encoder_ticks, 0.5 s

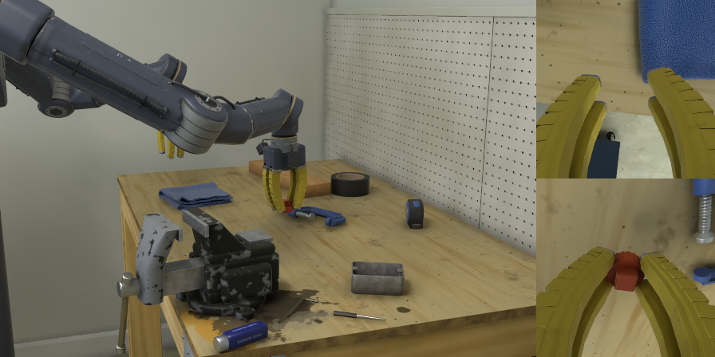R joints 55 19 -59 63 86 -107 -21, 705 -184 61, 3 0 -100, 100 -1 3, 22. L joints 43 34 -43 95 102 -137 92, 591 285 123, 0 6 -100, 2 -100 -6, 43. Camera -116 -1592 531, 47 85 -24, 88 -48 -1
2677,2269,1378,2767,3029,834,1811,22,2535,2436,1554,3134,3205,485,3096,43

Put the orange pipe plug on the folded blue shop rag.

2682,2179,1337,2814,3038,785,1968,16,2482,2564,1656,3162,3256,516,2974,42
